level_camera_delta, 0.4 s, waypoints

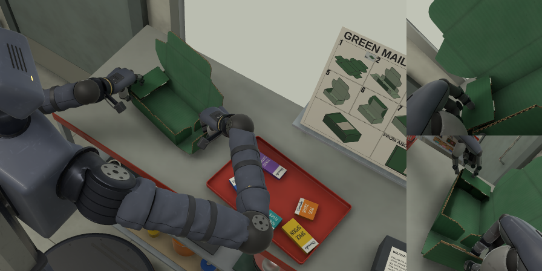R 20 1288 882, -8 99 12, -53 -14 84, 0, tips 15 38 123, 17 50 125, 6 44 65, -9 41 58, -21 40 52. L -211 1302 1051, 20 94 27, -58 34 -75, 23, tips 15 -25 124, 13 -82 125, 6 -44 64, -10 -43 57, -22 -41 52. Base. Camera 1370, 0 83 56, 100 -1 0

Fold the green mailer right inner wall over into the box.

R472480534478500487500t503514496i503483493m500501498r500500500l500500500 L499512500497500503485t501496499i503513500m500500500r500500500l500500501 B500500500
